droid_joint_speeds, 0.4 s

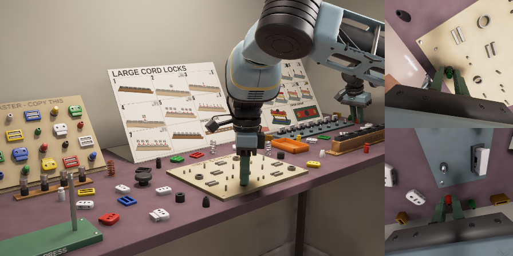R joints 116 47 -97 46 78 -83 -81, 617 -571 15, -4 -29 -96, 99 -13 0, 15. L joints -27 136 36 104 108 -57 86, 509 307 32, 1 0 -100, 66 -75 0, 24. Torso joints 354. Base. Camera -87 1073 397, 69 -68 -24, -70 -71 0

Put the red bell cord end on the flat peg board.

[0.18, 0.06, -0.02, 0.14, 0.00, -0.17, 0.03, 0.91, 0.12, 0.00, 0.04, 0.02, 0.09, -0.12, -0.02, 0.78, 0.001, 0.000, 0.000, 0.000]
